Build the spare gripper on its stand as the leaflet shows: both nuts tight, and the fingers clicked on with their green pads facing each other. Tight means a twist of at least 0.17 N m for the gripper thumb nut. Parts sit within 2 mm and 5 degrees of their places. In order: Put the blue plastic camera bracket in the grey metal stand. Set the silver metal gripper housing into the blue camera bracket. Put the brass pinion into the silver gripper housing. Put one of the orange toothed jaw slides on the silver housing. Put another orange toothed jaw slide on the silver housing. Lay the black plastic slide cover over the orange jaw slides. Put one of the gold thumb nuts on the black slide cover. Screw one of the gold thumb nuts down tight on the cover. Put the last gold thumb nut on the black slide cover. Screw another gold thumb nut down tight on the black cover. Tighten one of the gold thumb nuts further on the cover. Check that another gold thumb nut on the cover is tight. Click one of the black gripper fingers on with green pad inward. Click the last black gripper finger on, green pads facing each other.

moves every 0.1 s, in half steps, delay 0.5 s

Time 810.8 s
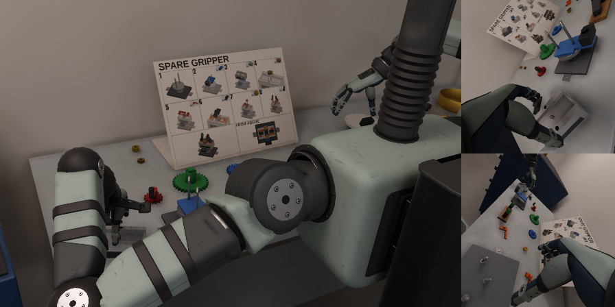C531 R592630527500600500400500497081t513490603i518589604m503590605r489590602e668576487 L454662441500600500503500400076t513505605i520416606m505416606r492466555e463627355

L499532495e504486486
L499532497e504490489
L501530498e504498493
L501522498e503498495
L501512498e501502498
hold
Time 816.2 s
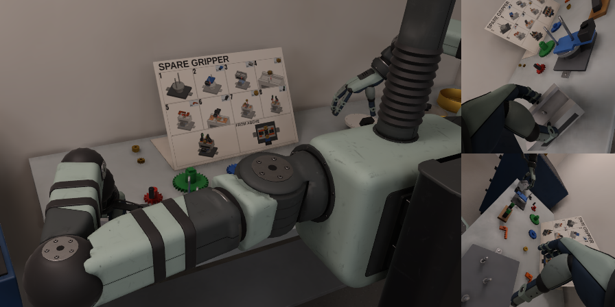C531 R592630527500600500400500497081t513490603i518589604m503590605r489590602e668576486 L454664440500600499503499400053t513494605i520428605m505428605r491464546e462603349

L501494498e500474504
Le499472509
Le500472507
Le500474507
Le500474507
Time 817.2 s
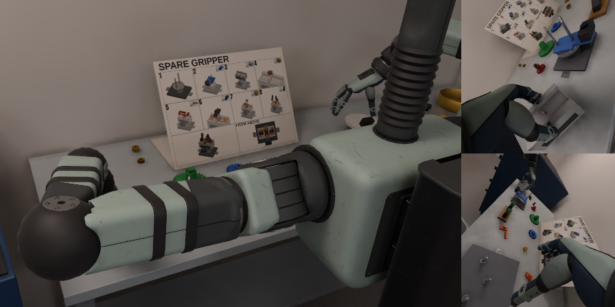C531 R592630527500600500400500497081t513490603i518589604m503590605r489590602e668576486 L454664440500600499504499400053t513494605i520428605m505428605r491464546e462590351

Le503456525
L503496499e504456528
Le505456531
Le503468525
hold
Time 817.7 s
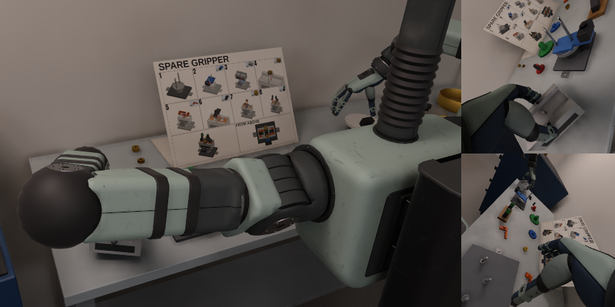C531 R592630527500600500400500497081t513490603i518589604m503590605r489590602e668576486 L454664440500600499503499400053t513494605i520428605m506428605r491464546e462580355

hold
hold
L506472506500496500500
L510452515500490500500
L510456522500488500500e491548472
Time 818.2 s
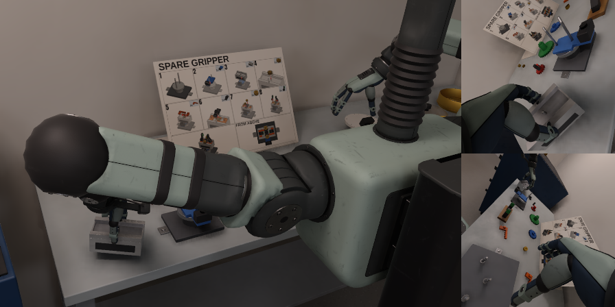C531 R592630527500600500400500497081t513490603i518589604m503590605r489590602e668576486 L454664440500600499503499400053t513494605i520428605m506428605r491464546e463571361

L512472526500490500500e469610465
L511478532502494501500e462622486
L510480529500494500500e466598510
L512480531500492500500e469584528
L518476541500490500500
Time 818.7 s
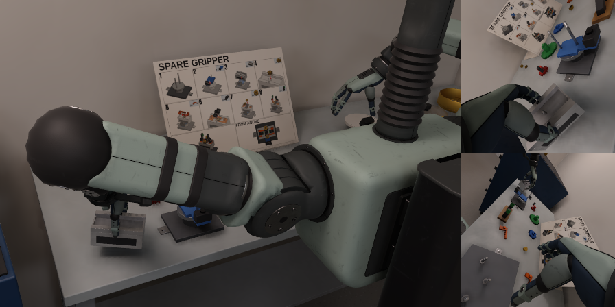C531 R592630527500600500400500497081t513490603i518589604m503590605r489590602e668576486 L455659442500600499507499400053t513494605i520428605m505428605r491464546e465568361

L527468563500486500500
L532464580502484501500t502481498i499509499e460584630
L530466574501486503500e473534619
L526470562499488502500e485488596
R505498496500500500500 L525472555500490500500e490462578
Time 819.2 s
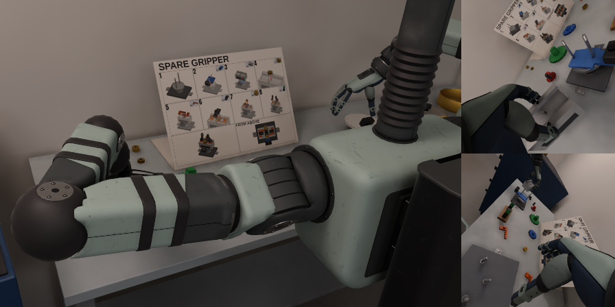C531 R592630527500600500400500497081t513490603i518589604m503590605r489590602e668576486 L458654451501600499515499401053t513494605i520428605m506428605r491464546e455598362

R503498495e497502501 L531468561502488501500e498446581
Re496502502 L538460572502484501500e506432595
L554452574501482498500e519410600
L574448559500478500500e536388596
L591446531502478501500e553380583
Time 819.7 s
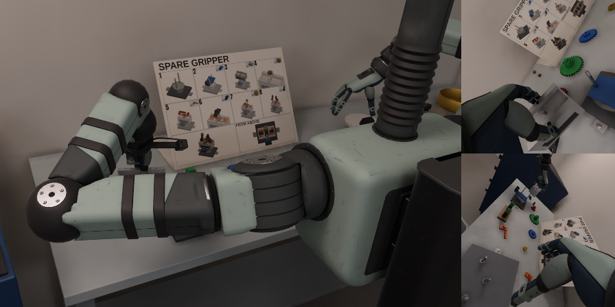C531 R592630527500600500400500497081t513490603i518589604m503590605r489590602e668576486 L464647468500600499526499403053t514494605i520428605m505429605r491464546e449607385

L600446504502478501500t499481498i499509500e564378564
L603450484502480501500e575382550
L601452479502480501500e590386540
L602456477501480498500e605390530
L601458479501480498500e616398516
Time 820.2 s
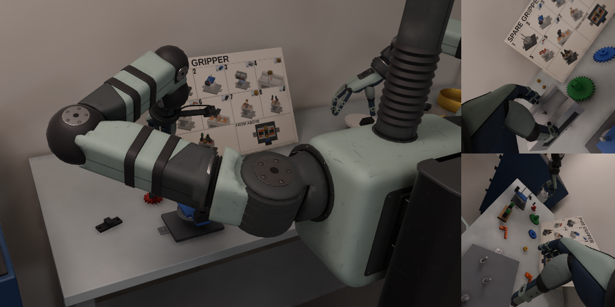C531 R592630527500600500400500497081t513490603i518589604m503590605r489590602e668576486 L479637486500600498542498409053t514494605i520428605m505429605r491464546e455580413

L593472481500480500500e619414511
L579498482500480500500e612440516
L552522487501482498500e589466518
L520538493499486497500e557486518
L502532497499492497500e534496513
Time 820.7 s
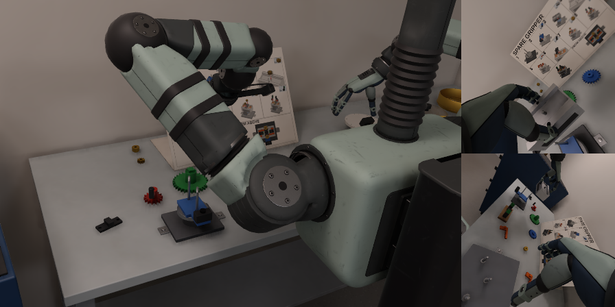C531 R592630527500600500400500497081t513490603i518589604m503590605r489590602e668576486 L506625483499600499558500418053t513494605i520428605m505428605r491464546e481550423

L498514496e512502507
L499500497e503502502
hold
hold
B500503498
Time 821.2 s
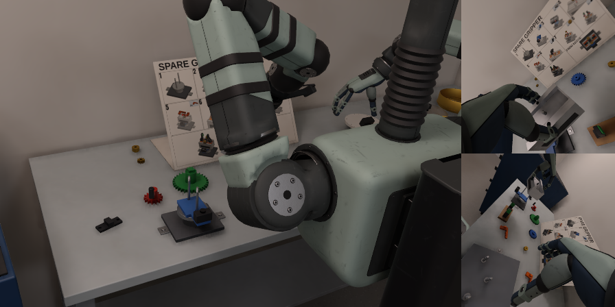C531 R593630527500600500400500497081t513490603i518589604m503590605r489590602e668576487 L520629480499600499570499428053t513494605i520428605m505428605r491464546e501541426

B499512491
B497525481
B495538471
B494549464
B494556459
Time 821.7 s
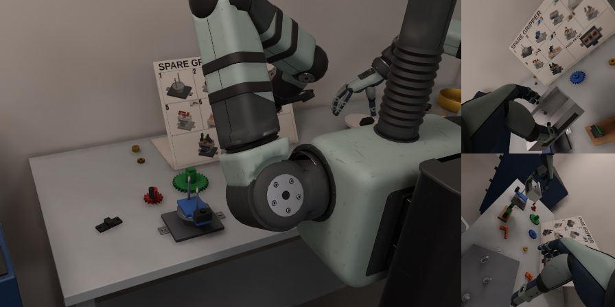C531 R592630527500600500400500497081t513490603i518589604m503590605r489590602e668576486 L520630480500600499570499428053t513494605i520428605m505428605r491464546e501541426

B494562453
B494565451
B494564452
B495560454
B495553460
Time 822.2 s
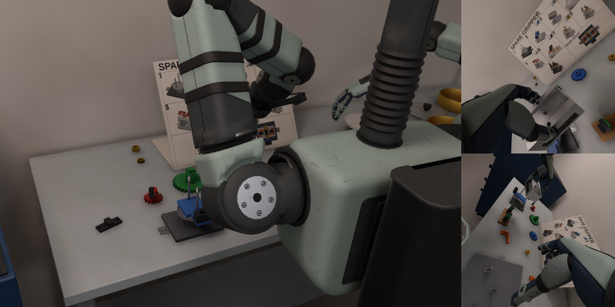C531 R589630515500600500400500506081t513490603i518589604m503590605r489590602e659576465 L513630475500600499563499422053t513494605i520428605m505428605r491464546e486541423

B495545466
B496534474
B498521484
hold
hold
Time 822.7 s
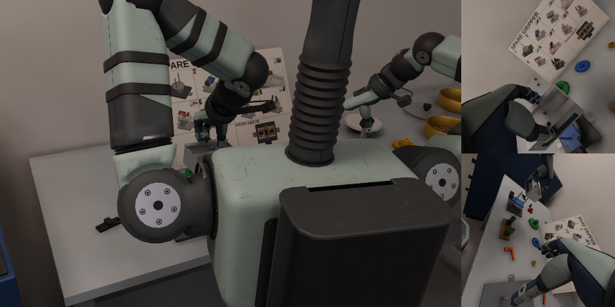C531 R580630495500600500403500524081t513490603i518589604m503590605r489590602e641576434 L498630469500600499548499413053t513494605i520428605m505428605r491464546e464541423

hold
hold
hold
hold
hold
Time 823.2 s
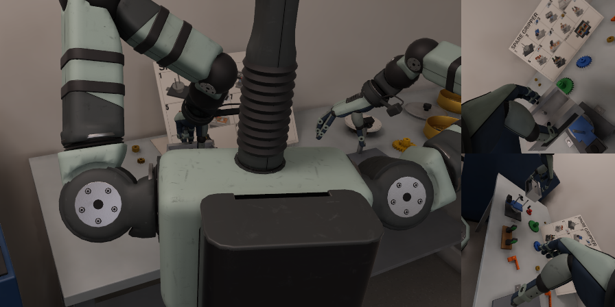C531 R575630488500600500405500530081t513490603i518589604m503590605r489590602e634576425 L491630468500600499542499409053t513494605i520428605m505428605r491464546e457541423

hold
hold
hold
hold
L493502492503500495500
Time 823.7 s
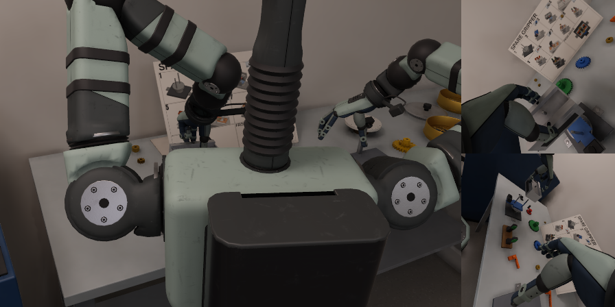C531 R575630489500600500405500530081t513490603i518589604m503590605r489590602e634576425 L492630468500600499543499410053t513494605i520428605m505428605r491464546e457541423

L492506490506498489500
L494512491504498489500
L495516493504500491500
L497510495
hold
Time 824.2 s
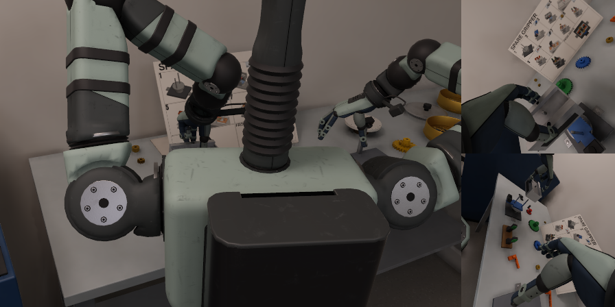C531 R576630489500600500405500530081t513490603i518589604m503590605r489590602e634576425 L492630468500600499543499410053t513494605i520428605m505428605r491464546e456541423

hold
hold
hold
hold
L496498499
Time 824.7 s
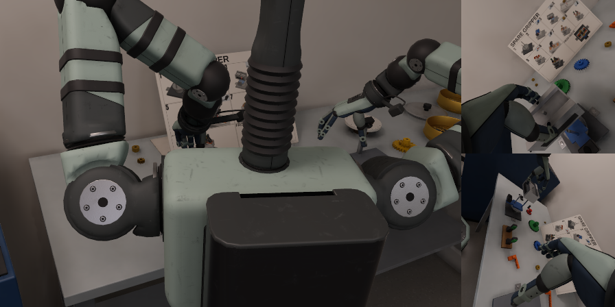C531 R576630489500600500405500530081t513490603i518589604m503590605r489590602e634576425 L491634467507600503543499410053t513494605i520428605m505428605r491464546e453543424

hold
L496496497
hold
hold
L497508495500498498500
L495520495503498496500
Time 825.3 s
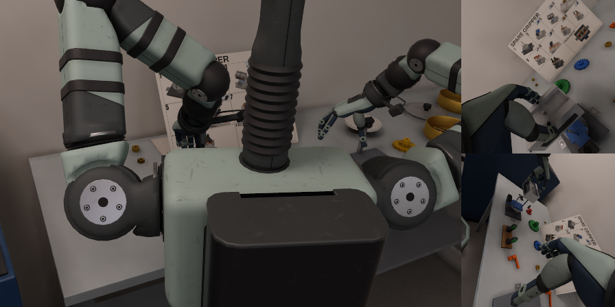C531 R576630489500600500405500530081t513490603i518589604m503590605r489590602e634576425 L491634467507600503543499410053t513494605i520428605m505428605r491464546e453543425

L495522497
L498516498
L498508498
L499504496
hold
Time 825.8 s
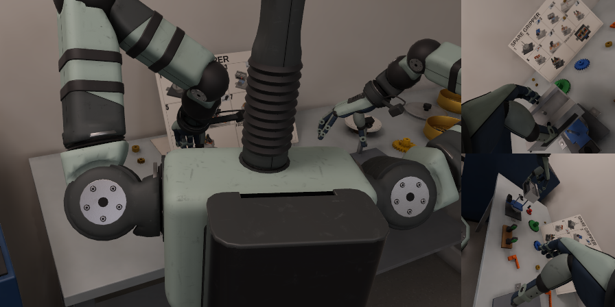C531 R576630489500600500405500530081t513490603i518589604m503590605r489590602e634576425 L491635467508600503544499410053t513494605i520428605m505428605r491464546e453544426

hold
L498498498
L498500498
L498500498
L498500498
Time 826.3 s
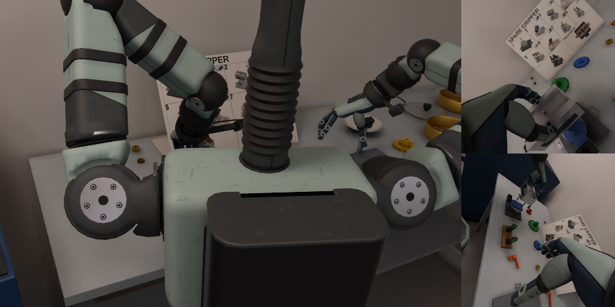C531 R576630489500600500405500530081t513490603i518589604m503590605r489590602e634576425 L491639467509600504544500410053t513494605i520428605m505428605r491464546e454545428

L498502498
L498504498
hold
hold
hold
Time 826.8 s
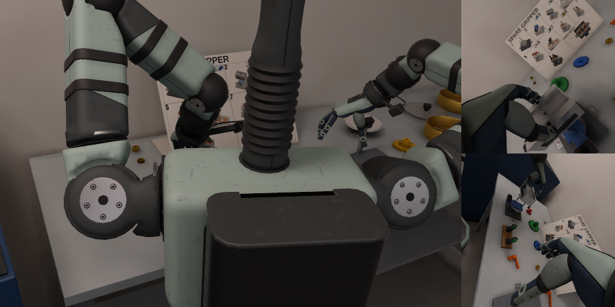C531 R576630489500600500405500530081t513490603i518589604m503590605r489590602e634576425 L491639467509600504544500410053t513494605i520428605m505428605r491464546e455545428

L499504496
L499516496
L498530498
L498542498
L498548498
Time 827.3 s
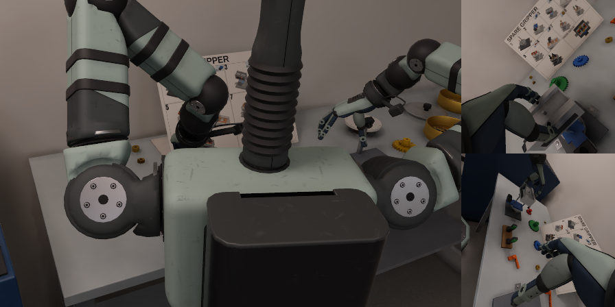C531 R576630489500600500405500530081t513490603i518589604m503590605r489590602e634576425 L491641467509600504544500410053t513494605i520428605m505428605r491464546e455545429

L498546498e518536539
L498534498e512530529
L498522498
L498510498
hold
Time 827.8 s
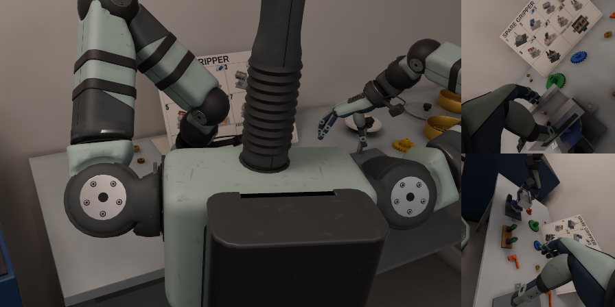C531 R576630489500600500405500530081t513490603i518589604m503590605r489590602e634576425 L491650467509600504544500410053t513494605i520428605m505428605r491464546e460550435

hold
hold
L498500498t501490500i500504500m500505499
Lt500499500i500499500m500500501
Lt500501500m500499500
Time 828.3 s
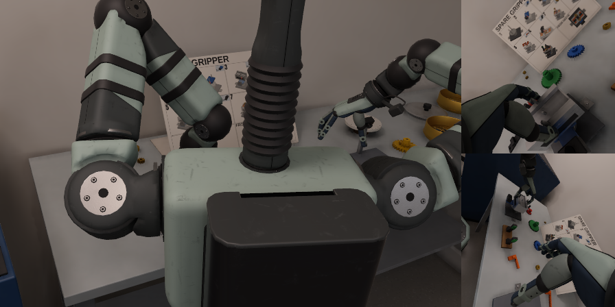C531 R576630489500600500405500530081t513490603i518589604m503590605r489590602e634576425 L491656467509600504544500410053t513494605i520428605m505428605r491464546e463555439

hold
Lt500501500i500499500m500499500
Lm500499500
Lt500505500i500495500m500495500
Lt500506500i500494500m500493500r500501504
Lt500504500r501502506
Lr501502507
hold
Lr500500503
hold
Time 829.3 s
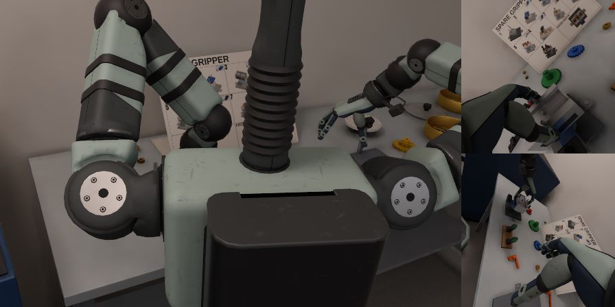C531 R576630489500600500405500530081t513490603i518589604m503590605r489590602e634576425 L491656467509600504544500410065t513500605i520422606m505422606r491464547e463555440

hold
L498482498r500500501
L498462498
L497446495
L497440495
L499436496
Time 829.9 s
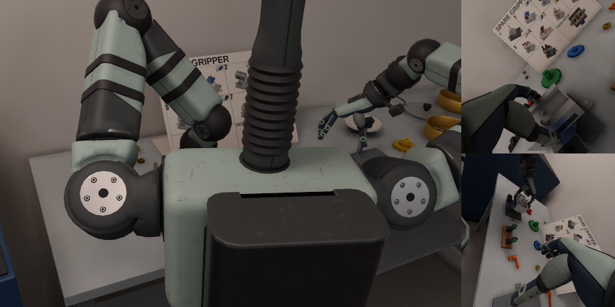C531 R576630489500600500405500530081t513490603i518589604m503590605r489590602e634576425 L491656467509600504544500410069t513501605i520420606m505419606r492466555e463555440

L499444496
L498466498
hold
hold
hold
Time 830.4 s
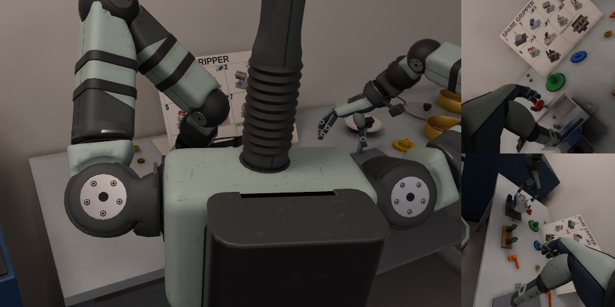C531 R576630489500600500405500530081t513490603i518589604m503590605r489590602e634576425 L491644467509600504544500410069t513501605i520420606m505419606r492466556e456546430

hold
hold
Lt500501500i499498500m499505499
Lt500504500i497495500m499521493
Lt500507499i495493499m499538476
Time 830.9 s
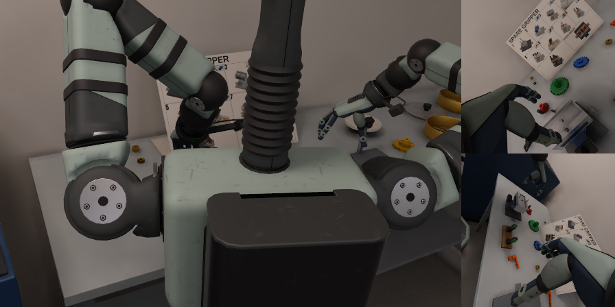C531 R576630489500600500405500530081t513490603i518589604m503590605r489590602e634576425 L491638467509600504544500410069t513501605i520420606m505419606r492466556e454544427

Lt500507498i494493498m500536464
Lt500505499m501521467
hold
Lm501502492
Lm500501496
Lm500500498
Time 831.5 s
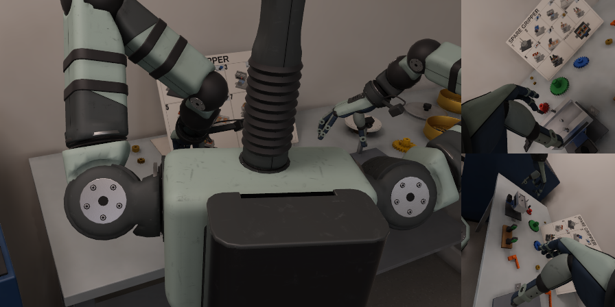C531 R576630489500600500405500530081t513490603i518589604m503590605r489590602e634576425 L491638467509600504544500410060t513507604i515413605m504457583r492466556e454544427

L498496500t500499501i500507502
L492482509t500495501i500510502
L483472523500502502500t500492501i500513501
L467488550500504502500t500490501i500511500
L452514574498504502500t500490501i500511500e453538531
L443532588498502502500t500493499i500510500e453550541
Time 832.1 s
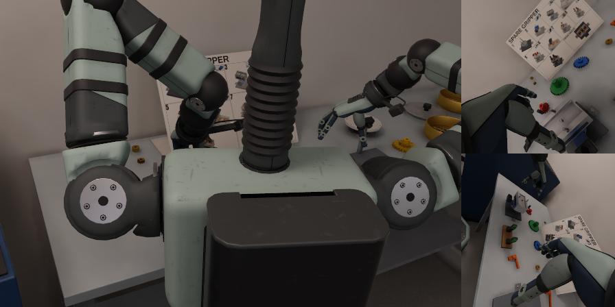C531 R576630489500600500405500530081t513490603i518589604m503590605r489590602e634576425 L491638467509600504544500410061t513510603i513411604m505464562r492466556e454544427

L442538590499502504500t500494499i500511500e461552539
L443538586501504504500t500493499i500505500e470548535
L443536586502504502500t500491500i500504500e473546531
L443536588500504502500t500490500e479548530
L445538587500502502500t500499500i500505499e488550530
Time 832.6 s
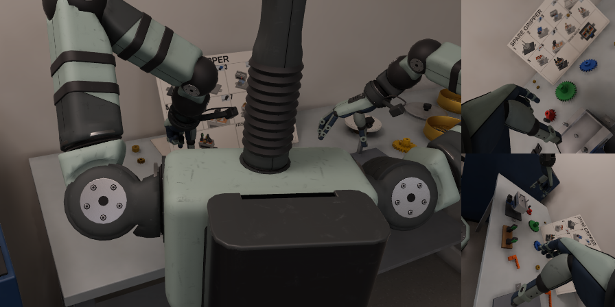C531 R576630488500600500405500530081t513490603i518589604m503590605r489590602e634576425 L483637479507600502542499409039t513498606i513430605m505463562r492466556e444550431

L443538588502502502500t501494499i501510498m500500498r500500498
L445536589501504504500t500499500i499500500m500501500r499500500
L445538587i500498501m500500501r500500501
L448540583500504502500t499498500i499495501m500500501r500500501
L454546572500504502500
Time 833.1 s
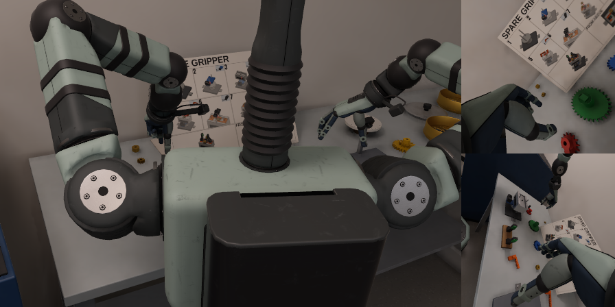C531 R576630488500600500405500530081t513490603i518589604m503590605r489590602e634577425 L468648503504600501539499408023t513487605i513438605m505463562r492466556e437563439

L468548555
L482548529t500499500
L494544509502500502500
L500526498
L501508496
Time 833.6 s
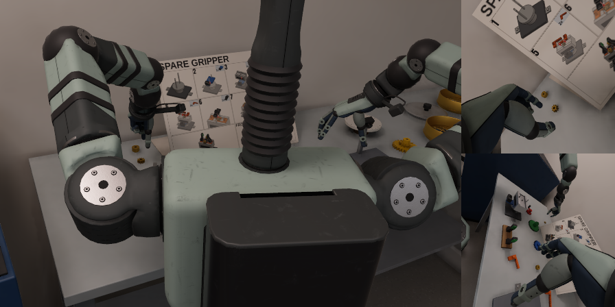C531 R576630489500600500405500530081t513490603i518589604m503590605r489590602e634577425 L454659527501600500536499407020t513484604i513439605m505464562r492466556e440576448

hold
hold
hold
hold
L501510496500502498500
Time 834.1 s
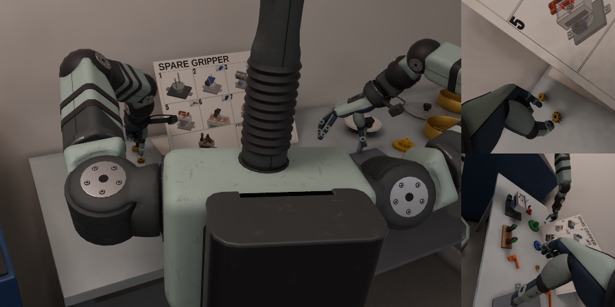C531 R576630489500600500405500530081t513490603i518589604m503590605r489590602e634577425 L451669532500600500536500407019t512483604i512439605m505464562r492466556e442584451

L503520495500504500500
L501528494
L500530498
L498528498
L498520498
L498510498
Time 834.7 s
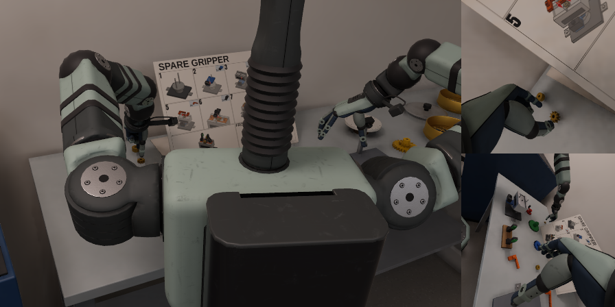C531 R576630489500600500405500530081t513490603i518589604m503590605r489590602e634577425 L451672532500600500534500406019t512483604i512439605m505464562r492466556e442585451

hold
hold
hold
hold
Lt500499500i500502500
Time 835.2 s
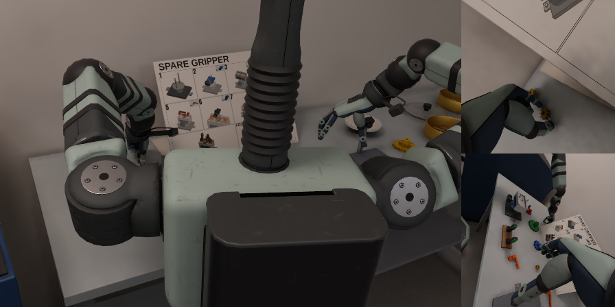C531 R576630489500600500405500530081t513490603i518589604m503590605r489590602e634577425 L451678532500600500534500406019t512483604i512439605m505464562r492466556e443589452

Lt500495500i500505500
hold
Li500506500
Lt500496500i500506500
Lt500496500i500506500
Li501507500
Lt500496500i501507499
Lt500498499i501506498
Lt501493498i502509497m500500498r500500498
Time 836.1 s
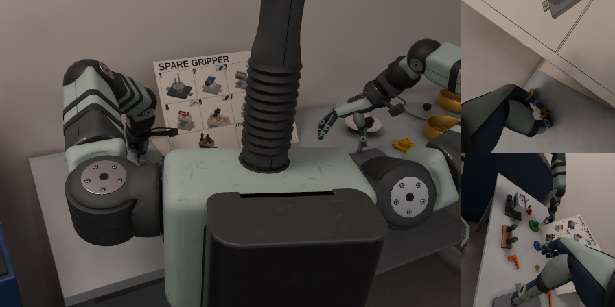C531 R576630489500600500405500530081t513490603i518589604m503590605r489590602e634577425 L451678532500600500534500406013t512478604i512442606m505464562r492466556e443589452

Lt501488496i502512496m500500497
Lr500500497
Lt501488497m500500497
Lr500500498
Lt501489497m500500497r500500498
